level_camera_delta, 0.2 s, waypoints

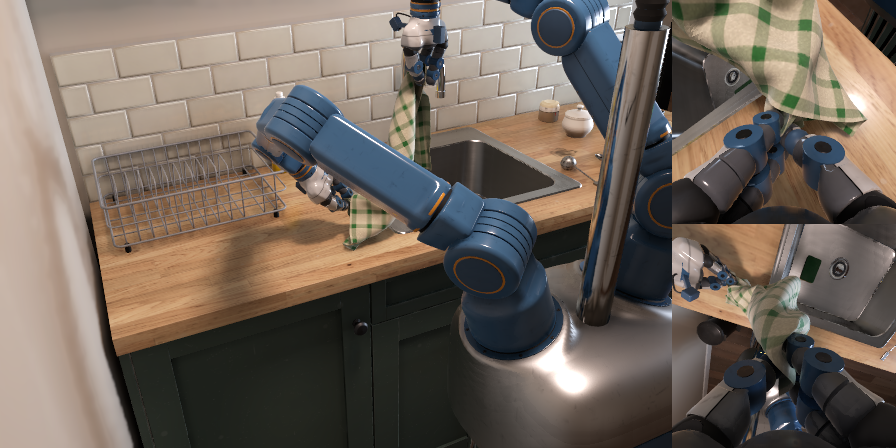R 163 345 1262, -2 100 2, 78 0 63, 0, tips 0 -7 117, 18 8 119, -17 8 120. L -18 610 1220, 59 77 25, -2 32 -95, 0, tips 0 7 117, 16 -9 120, -18 -5 118. Camera 1604, -2 48 88, 100 5 0

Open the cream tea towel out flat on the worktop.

R442466477513483517501t500517487i497487493m501487493 L501500499501499496500t500483488i498516490m503512493
